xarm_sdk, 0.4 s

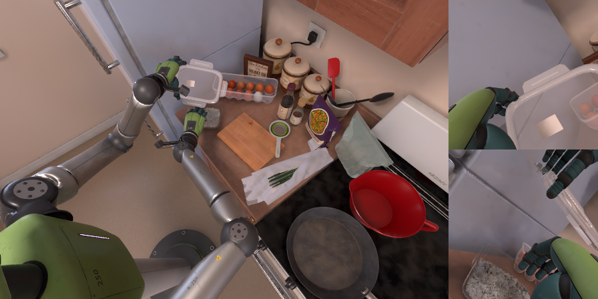R 572 280 93, 41 37 -83, 62 55 55, 49, tips 15 15 124, 21 79 125, 4 79 125, -12 80 122, -27 82 109. L 601 363 247, 32 25 -91, -72 -56 -41, 96, tips 15 17 121, 21 -114 120, 4 -110 123, -12 -107 121, -28 -105 102. Camera 368 -218 830, 25 38 -89, 75 -66 -8
right.set_servo_cartesian([572.1, 280.4, 92.5, 146.4, -0.1, 131.6])
right.set_gripper_position(436)
right.move_thumb(14.9, 14.8, 124.4)
right.move_index(21.0, 79.0, 125.3)
right.move_middle(4.1, 79.2, 125.4)
right.move_ring(-12.2, 79.8, 121.7)
right.move_little(-27.3, 81.6, 109.2)
left.set_servo_cartesian([601.4, 363.0, 246.7, -156.0, -0.2, -51.9])
left.set_gripper_position(850)
left.move_thumb(14.5, 16.9, 120.5)
left.move_index(21.5, -114.1, 120.0)
left.move_middle(3.9, -110.5, 122.6)
left.move_ring(-12.4, -107.4, 121.2)
left.move_little(-28.1, -104.6, 102.1)

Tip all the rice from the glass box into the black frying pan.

right.set_servo_cartesian([575.2, 281.5, 92.7, 146.0, -0.1, 131.7])
right.set_gripper_position(433)
right.move_thumb(14.8, 15.7, 124.4)
right.move_index(21.0, 78.1, 125.3)
right.move_middle(4.1, 78.1, 125.4)
right.move_ring(-12.2, 78.7, 121.7)
right.move_little(-27.2, 80.6, 109.2)
left.set_servo_cartesian([601.7, 362.6, 246.9, -156.0, -0.2, -51.9])
left.set_gripper_position(849)
left.move_thumb(13.5, 10.9, 121.5)
left.move_index(20.0, -100.8, 124.3)
left.move_middle(4.7, -108.0, 123.0)
left.move_ring(-12.5, -107.8, 121.0)
left.move_little(-28.2, -104.6, 102.3)
